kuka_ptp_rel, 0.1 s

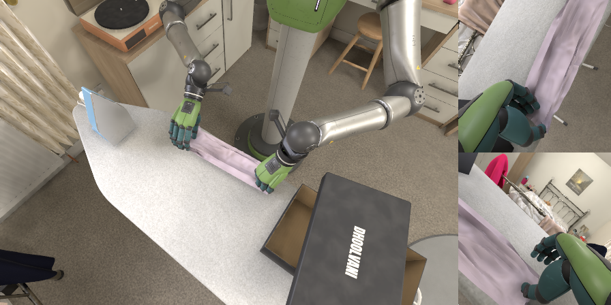R joints 46 37 -64 101 9 -54 58, 631 -111 906, 36 7 -93, 91 19 37, 48, tips 15 15 124, 21 78 125, 4 78 125, -13 79 122, -28 80 109. L joints 55 32 -54 81 57 -80 5, 602 175 900, -26 17 -95, -80 51 31, 27, tips 15 -25 124, 21 -68 125, 4 -68 125, -13 -69 122, -28 -71 109. Camera 900 217 1588, -39 -25 -89, -51 86 -2

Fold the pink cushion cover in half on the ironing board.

R: GRIP(48.4)
L: PTP_REL {A1 0.06, A2 -0.13, A3 -0.02, A4 -0.29, A5 -0.01, A6 0.08, A7 -0.14}
L: GRIP(28.3)
